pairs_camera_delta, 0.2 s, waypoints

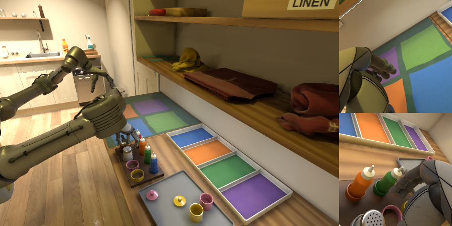R -213 152 938, -2 89 46, 96 14 -24, 72, tips 11 7 134, 26 95 136, 7 95 135, -11 44 71. L -406 -146 1129, -2 89 46, -78 27 -56, 104, tips 9 10 133, 25 -112 135, 7 -113 135, -11 -113 131. Base. Camera 699, 2 -89 -46

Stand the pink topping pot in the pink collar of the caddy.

R: position x=+13 y=+6 z=-39 rotation rx=-0.1 ry=+0.0 rz=+0.1 grip=+5 thumb thumb_x=+0 thumb_y=-3 thumb_z=+0 index index_x=+0 index_y=+2 index_z=+0 middle middle_x=+0 middle_y=+2 middle_z=+0 ring ring_x=+0 ring_y=+0 ring_z=+0 | L: position x=+0 y=+0 z=+0 | base forward=+0 left=+0 turn_left=+0.0
